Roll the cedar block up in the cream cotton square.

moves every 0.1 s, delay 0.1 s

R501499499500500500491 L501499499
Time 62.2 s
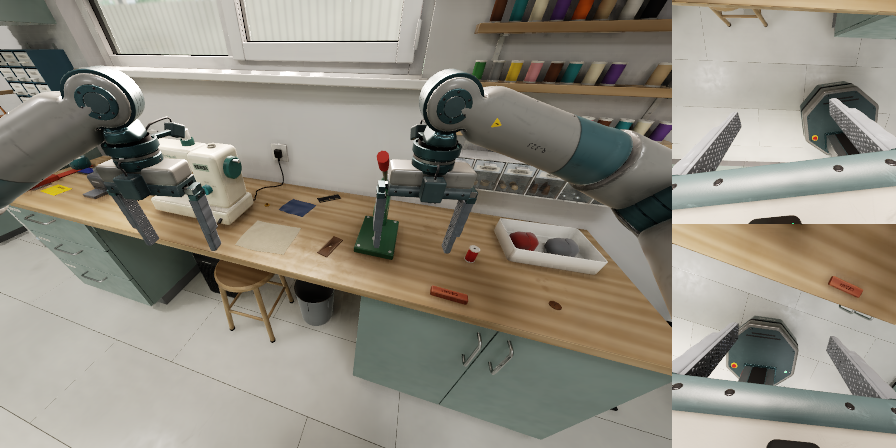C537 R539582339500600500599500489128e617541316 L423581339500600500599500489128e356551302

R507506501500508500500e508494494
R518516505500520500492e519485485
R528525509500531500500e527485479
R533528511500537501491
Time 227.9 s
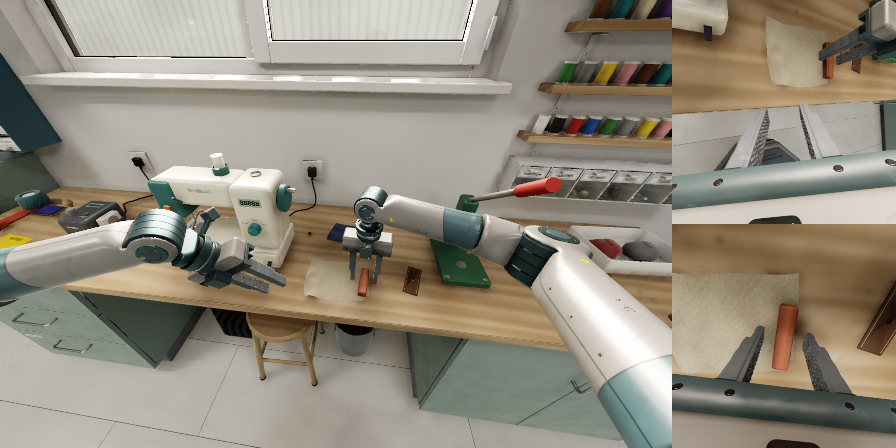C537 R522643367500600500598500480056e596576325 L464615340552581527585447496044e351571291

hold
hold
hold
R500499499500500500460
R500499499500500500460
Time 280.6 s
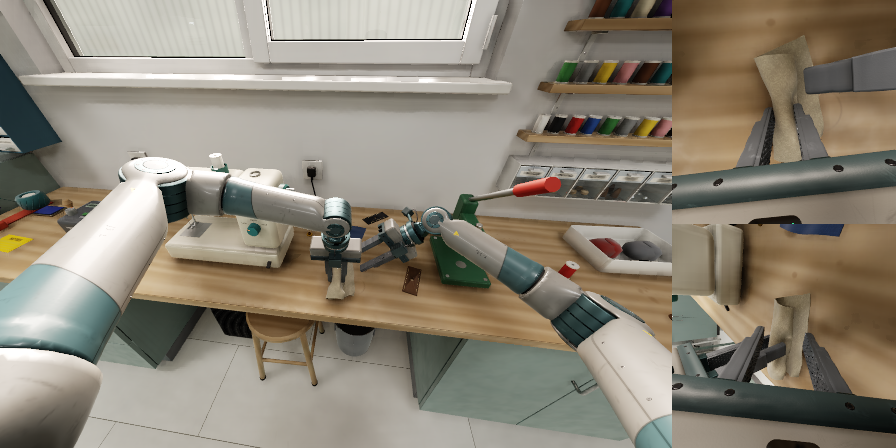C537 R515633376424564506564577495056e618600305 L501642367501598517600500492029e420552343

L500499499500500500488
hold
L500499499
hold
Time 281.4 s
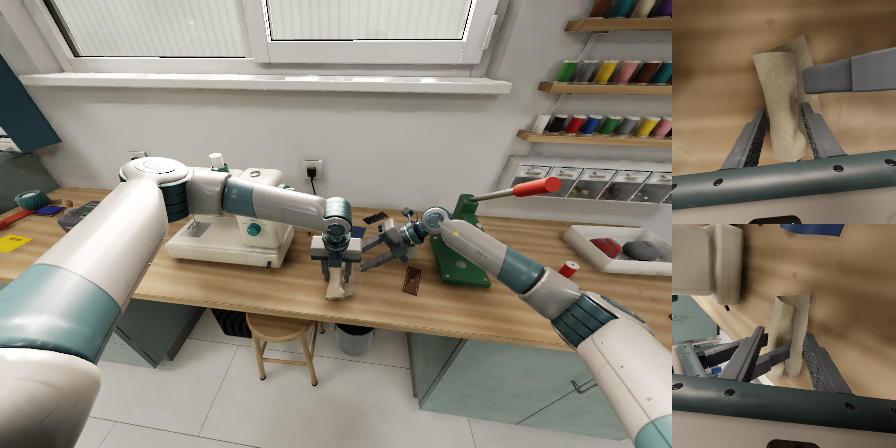C537 R515633376424564506564577495056e618600305 L501642367501598517600500492054e420552343

R498498499499500494505 L496479495500500493500
R494497498499500488500 L493475494500500487500
R490496498499500482500 L488474492500500480504
R485496497498499477500 L483478492500500472500
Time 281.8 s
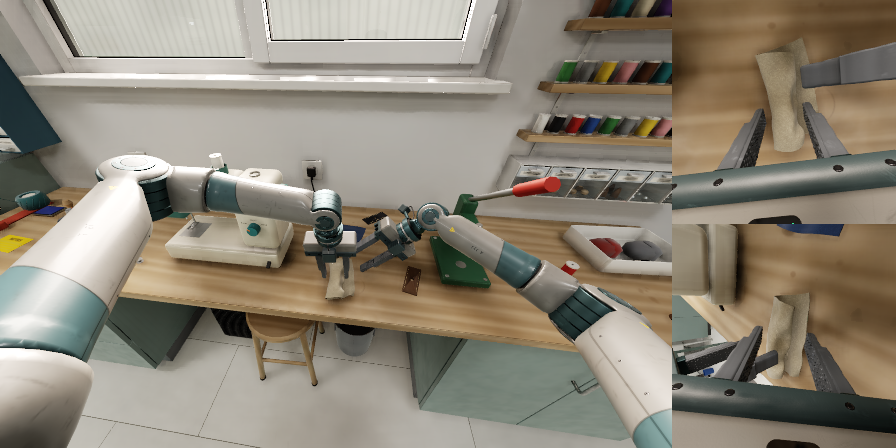C537 R513633376429570506570571494061e617597307 L500635366511598518599490492058e413550341

R482496497498500472500 L479483492499500466500e413525460
R481497496497500469500 L477489493499499465500
R482498496497500466503 L477493494499499467500
R484501495497500467500 L480497495500499473500
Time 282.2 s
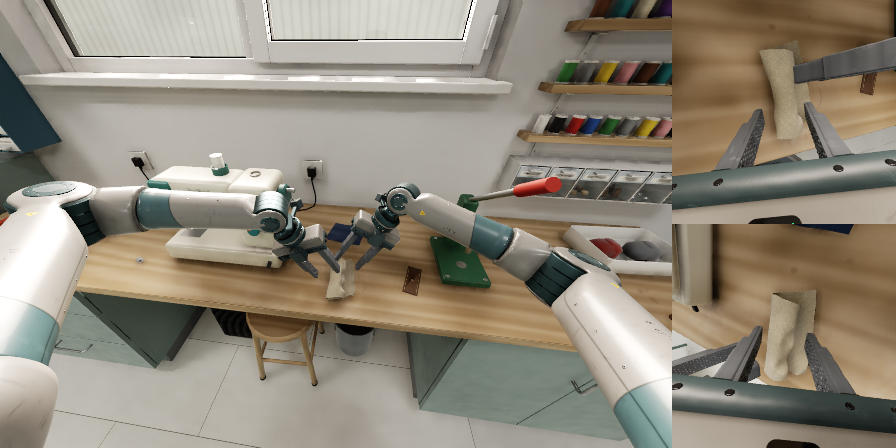C537 R508632375455589503589545493061e607584318 L493630363546587517589454493058e386557329

R486502495498500468500 L485499496500499481500
R490505495499500473500 L491501498500499489500
R493506496499500478500
R497506497499500486500 L500500499500500498500
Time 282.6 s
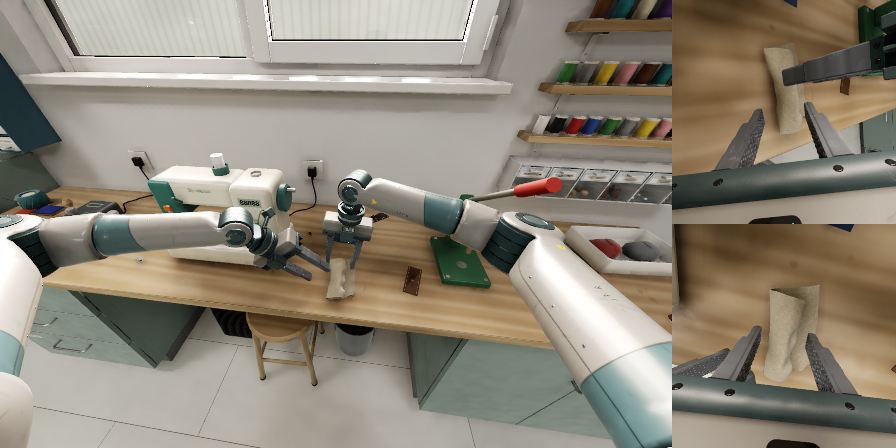C537 R503634374490600501599510492064e586571329 L489630362564575518577436494058e370565316

R499504498500500492500
hold
hold
hold
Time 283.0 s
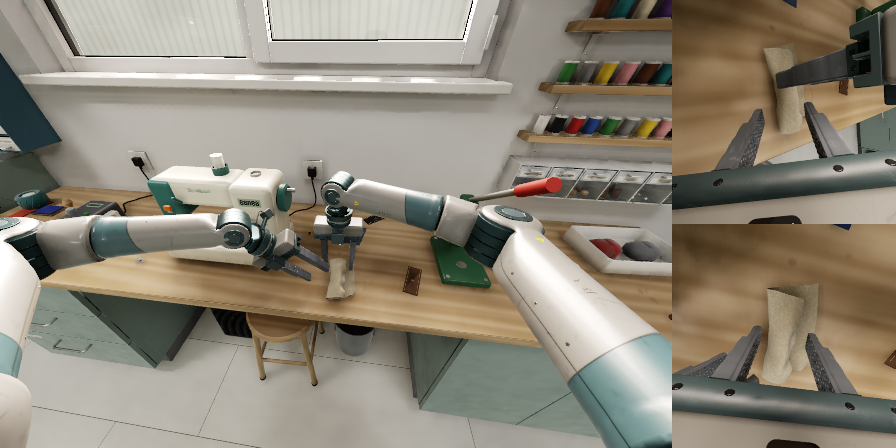C537 R503635373500600500600500492064e577569331 L488630362564574518576435494058e369565315

R499506499
R498514499
R499520499
R500519499500500501496
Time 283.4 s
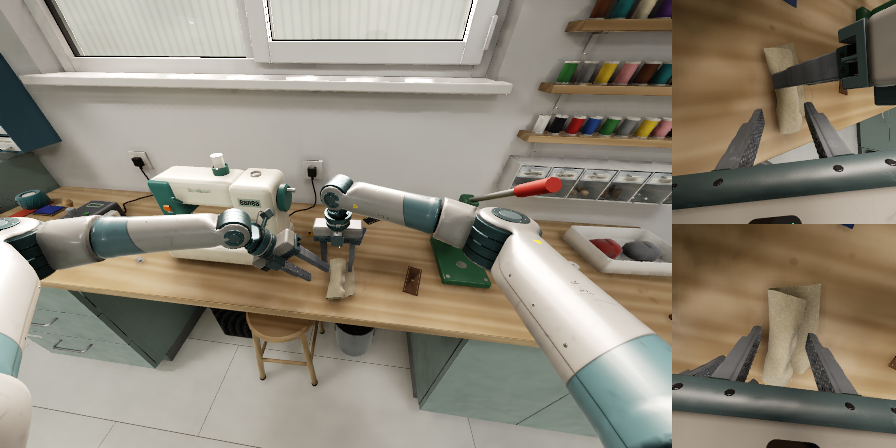C537 R502638373500600500600500492064e576570331 L488630362564574518576435494058e369565315

R500514498
R501509498500500500465
hold
R501501499
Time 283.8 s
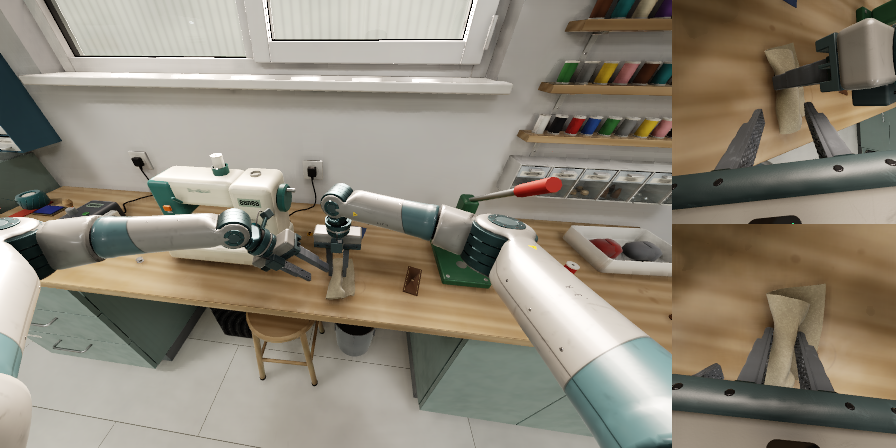C537 R502643373500600500600500492029e576573330 L488630362564574518576435494058e369565315

hold
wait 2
R501500499500500501500
R501500499500500505500
R502499499501500511500
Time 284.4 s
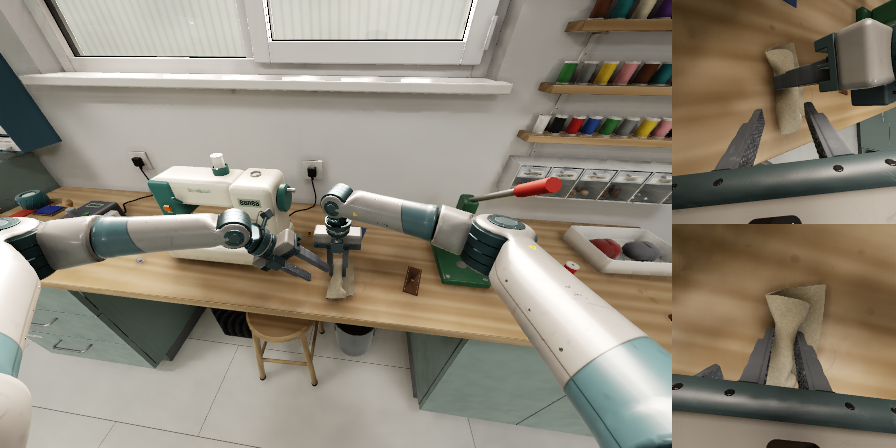C537 R502643373500600500600500492029e576573330 L488630362564574518576435494058e369565315

R503499499502500518500
R503498499502500525500 L502499499
R504498499502500530500 L505499500500501501500
R504497499502500534500 L509499501499501501504
